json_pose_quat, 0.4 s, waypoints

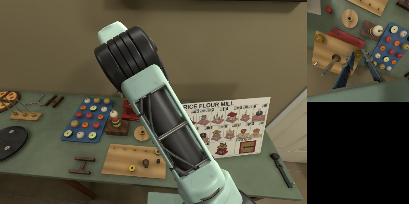R 537 332 212, 1 -1 -100, -59 80 -1, 27. Base. Head 4 46. Camera 0 141 706, 69 5 -72, 7 -100 0
{"arm": {"position": [0.537, 0.332, 0.212], "rotation": [0.003, -0.313, 0.950, -0.006], "gripper": 0.027}, "base": [0.000, 0.000, 0.000], "head": [0.071, 0.804]}

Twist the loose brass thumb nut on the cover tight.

{"arm": {"position": [0.539, 0.332, 0.214], "rotation": [0.002, -0.686, 0.727, -0.007], "gripper": 0.042}}
